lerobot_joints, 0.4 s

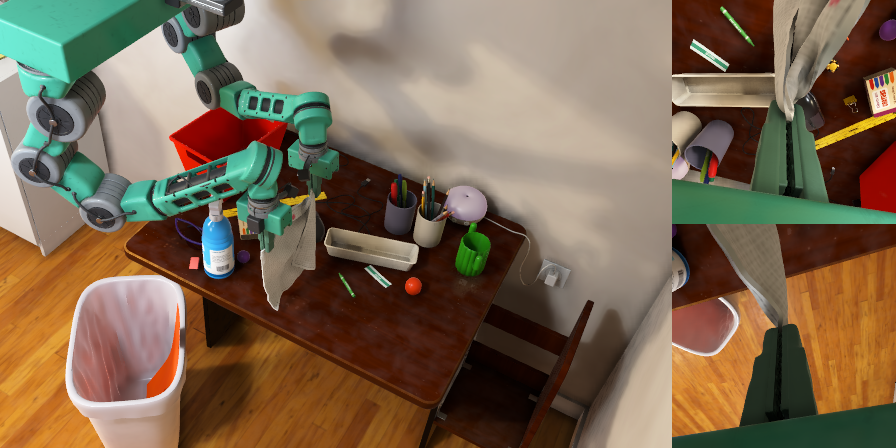R joints -22 -28 60 90 103 165 35, 373 -96 993, 8 0 -100, 100 0 8, 2. L joints -19 -45 84 77 121 144 -128, 373 114 997, 9 0 -100, -100 -1 -9, 2. Torso joints 422. Base. Camera 966 -1025 2184, -30 64 -70, 87 49 7
{"right_j1.pos": -21.8, "right_j2.pos": -27.6, "right_j3.pos": 59.7, "right_j4.pos": 90.2, "right_j5.pos": 102.6, "right_j6.pos": 165.0, "right_j7.pos": 35.2, "right_grip.pos": 2, "left_j1.pos": -19.3, "left_j2.pos": -45.1, "left_j3.pos": 84.2, "left_j4.pos": 76.6, "left_j5.pos": 121.1, "left_j6.pos": 144.1, "left_j7.pos": -127.9, "left_grip.pos": 2, "t1.pos": 422.3, "forward.pos": 0.0, "left.pos": 0.0, "turn_left.pos": 0.0}

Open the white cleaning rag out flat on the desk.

{"right_j1.pos": -21.8, "right_j2.pos": -27.5, "right_j3.pos": 59.7, "right_j4.pos": 90.2, "right_j5.pos": 102.6, "right_j6.pos": 165.0, "right_j7.pos": 35.3, "right_grip.pos": 0, "left_j1.pos": -19.3, "left_j2.pos": -45.1, "left_j3.pos": 84.1, "left_j4.pos": 76.6, "left_j5.pos": 121.1, "left_j6.pos": 144.0, "left_j7.pos": -128.0, "left_grip.pos": 0, "t1.pos": 422.3, "forward.pos": -0.1, "left.pos": 0.0, "turn_left.pos": 0.0}
